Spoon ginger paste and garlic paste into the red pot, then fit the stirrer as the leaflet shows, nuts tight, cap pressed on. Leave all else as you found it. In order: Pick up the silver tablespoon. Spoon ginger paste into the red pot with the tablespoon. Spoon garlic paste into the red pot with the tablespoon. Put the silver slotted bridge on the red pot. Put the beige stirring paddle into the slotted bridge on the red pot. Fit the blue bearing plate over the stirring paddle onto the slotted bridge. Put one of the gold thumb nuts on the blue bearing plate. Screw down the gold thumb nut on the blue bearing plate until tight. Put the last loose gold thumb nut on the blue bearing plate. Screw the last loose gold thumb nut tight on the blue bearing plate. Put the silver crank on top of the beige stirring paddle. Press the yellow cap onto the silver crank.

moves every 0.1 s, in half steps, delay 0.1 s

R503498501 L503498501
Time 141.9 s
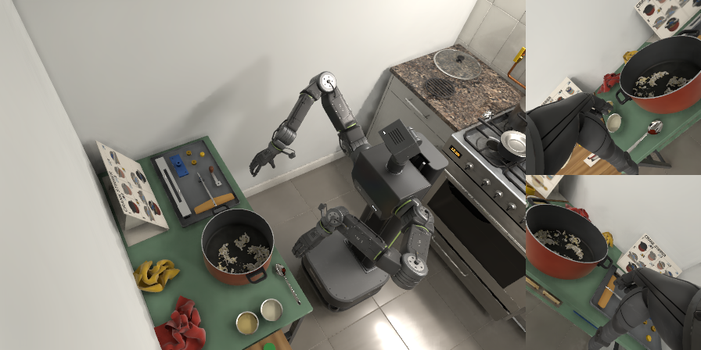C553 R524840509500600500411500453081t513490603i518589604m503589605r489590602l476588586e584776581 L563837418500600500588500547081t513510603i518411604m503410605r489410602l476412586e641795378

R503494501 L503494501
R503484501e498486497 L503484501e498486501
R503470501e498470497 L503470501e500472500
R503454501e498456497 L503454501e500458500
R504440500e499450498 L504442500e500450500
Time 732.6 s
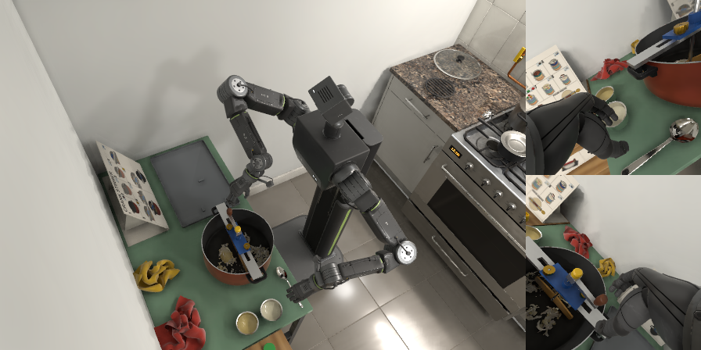C553 R498826464498600501416499446048t513509605i520569606m505570605r492534555l482533550e488750535 L556871387489597521588500548035t513485605i518437605m503437605r490436602l476434592e653830412

R502482612500512496500
R500490581500510496500
R499494551
R501498525
hold
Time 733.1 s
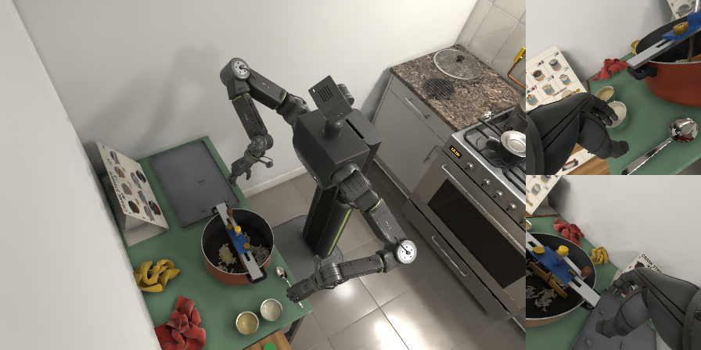C553 R499823483501600500412500452048t513509605i520569606m505570605r492534555l482533550e490746556 L556871387489597521588500548035t513485605i518437605m503437605r490436602l476434592e653829412

hold
hold
hold
hold
hold
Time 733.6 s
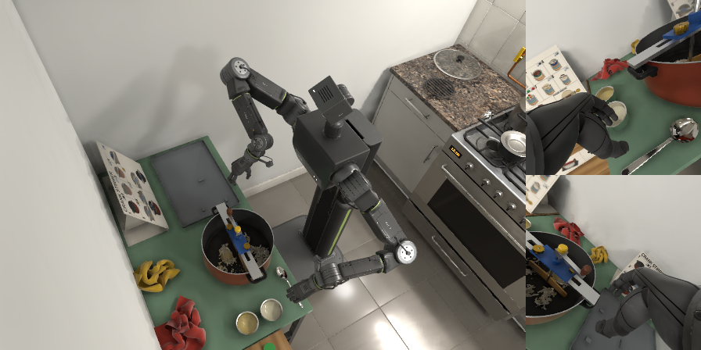C553 R499823483501600500412501452048t513509605i520569606m505570605r492534555l482533550e490746557 L556871387489597521588500548035t513485605i518437605m503437605r490436602l476434592e653829412

hold
hold
hold
hold
hold
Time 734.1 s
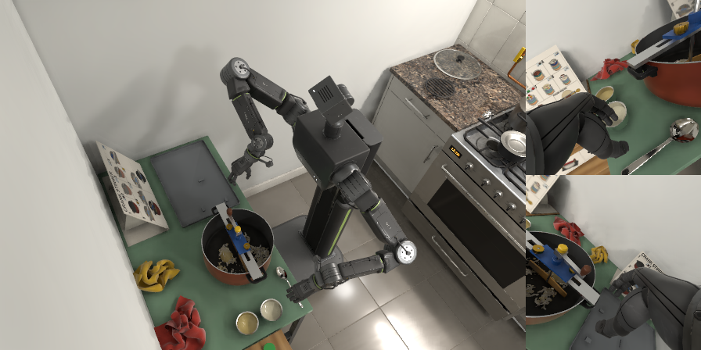C553 R499823483501600500412501452048t513509605i520569606m505570605r492534555l482533550e490746557 L556871387489597521588500548035t513485605i518437605m503437605r490436602l476434592e653829412

hold
hold
hold
hold
hold
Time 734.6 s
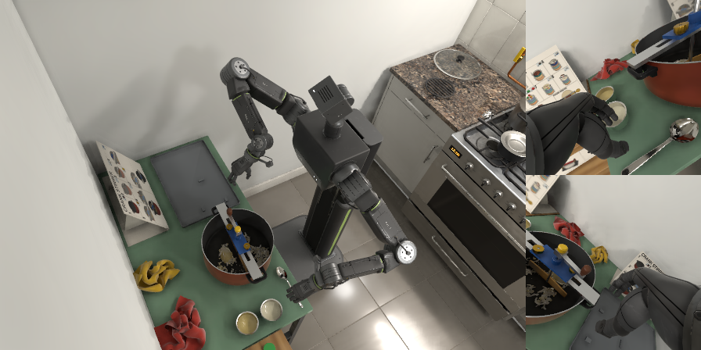C553 R499823483501600500412501452048t513509605i520569606m505570605r492534555l482533550e490746557 L556871387489597521588500548035t513485605i518437605m503437605r490436602l476434592e653829412

hold
hold
hold
hold
hold
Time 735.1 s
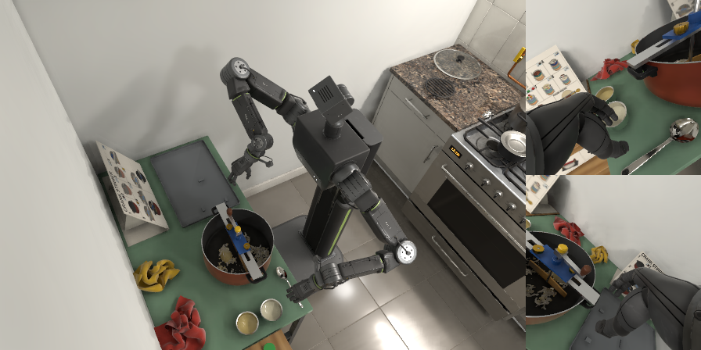C553 R499823483501600500412501452048t513509605i520569606m505570605r492534555l482533550e490746557 L556871387489597521588500548035t513485605i518437605m503437605r490436602l476434592e653829412

hold
hold
hold
hold
hold
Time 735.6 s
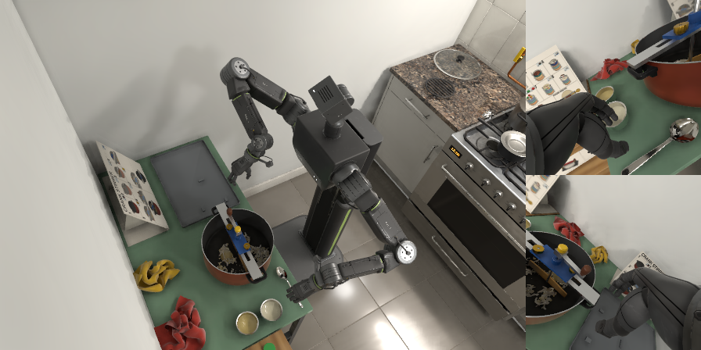C553 R499823483501600500412501452048t513509605i520569606m505570605r492534555l482533550e490746557 L556871387489597521588500548035t513485605i518437605m503437605r490436602l476434592e653829412

hold
hold
hold
hold
hold
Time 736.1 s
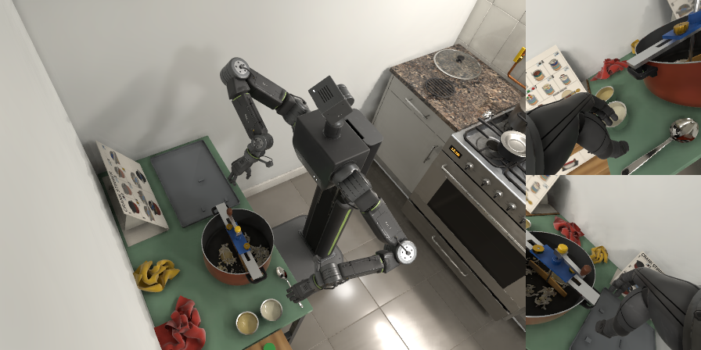C553 R499823483501600500412501452048t513509605i520569606m505570605r492534555l482533550e490746557 L556871387489597521588500548035t513485605i518437605m503437605r490436602l476434592e653829412

hold
hold
hold
hold
hold
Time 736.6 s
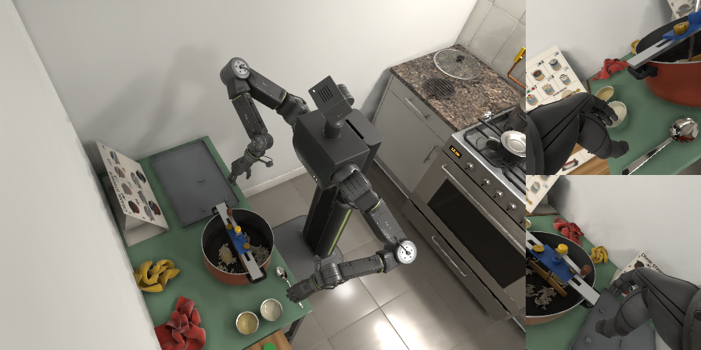C553 R499823483501600500412501452048t513509605i520569606m505570605r492534555l482533550e490746557 L556871387489597521588500548035t513485605i518437605m503437605r490436602l476434592e653829412

done
